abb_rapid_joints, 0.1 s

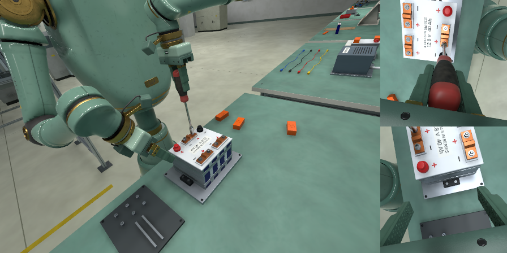R joints 6 20 -9 115 98 -128 -17, 346 -170 200, 1 50 -86, 100 -1 0, 94. L joints 87 14 -98 121 -135 104 157, 296 7 309, 8 0 -100, -99 14 -8, 29. Torso joints 515. Base. Camera 680 -335 504, -61 55 -57, 73 66 -15
T_ROB_R: MoveAbsJ [5.8,20.3,-8.6,114.8,97.9,-128.1,-16.6], vmax, fine, tool0;
T_ROB_R: g_MoveTo 94.2;
T_ROB_L: MoveAbsJ [86.9,14.1,-97.7,120.6,-135.1,103.8,157.2], vmax, fine, tool0;
T_ROB_L: g_MoveTo 29.5;
Set_torso [514.7];
Set_base [0.0,0.0,0.0];

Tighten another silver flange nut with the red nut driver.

T_ROB_L: MoveAbsJ [86.9,14.2,-97.9,120.4,-135.1,103.3,156.1], vmax, fine, tool0;
T_ROB_L: g_MoveTo 19.9;
